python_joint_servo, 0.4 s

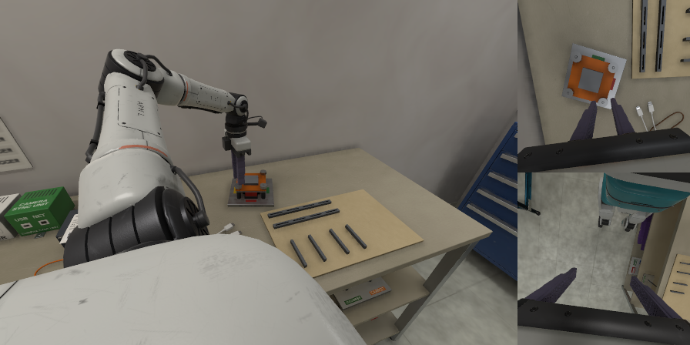R joints 125 30 -89 100 -56 102 -106, 371 -104 1205, 0 0 -100, 0 100 0, 128. L joints 19 110 -51 73 -61 68 -30, 255 710 956, -1 0 -100, 7 -100 0, 34. Torso joints 404. Base. Head 70 33. Camera 101 84 1394, 29 79 -54, 94 -34 0
right.servo_j([2.189, 0.527, -1.552, 1.754, -0.976, 1.781, -1.844])
right.gripper.move(0.128)
left.servo_j([0.329, 1.916, -0.887, 1.282, -1.072, 1.192, -0.524])
left.gripper.move(0.034)
torso.move(0.404)
base.move(0.000, 0.000, 0.000)
head.move(1.220, 0.574)

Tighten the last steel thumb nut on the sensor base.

right.servo_j([2.188, 0.527, -1.552, 1.753, -0.976, 1.781, -1.844])
left.servo_j([0.392, 2.171, -0.956, 1.585, -0.973, 1.153, -0.213])
head.move(1.219, 0.575)
